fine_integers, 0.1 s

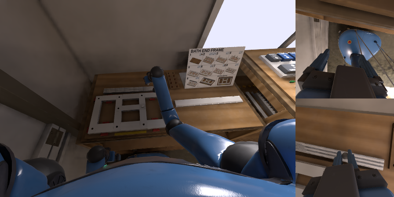R 661 -48 899, 50 18 -85, 35 -94 0, 20. L 175 220 744, 0 0 -100, 0 -100 0, 94. Base. Head -4 56. Camera 101 -5 1502, 56 -4 -83, -7 -100 0
66085,-4837,89907,-28862,-5187,-8312,2035,17460,21979,74366,31403,41,16,9400,0,0,0,-730,9779

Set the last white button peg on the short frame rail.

62907,-730,89779,-28499,-6155,-8208,23,17432,21992,74382,31401,41,24,9400,-9,9,-1,-739,9779
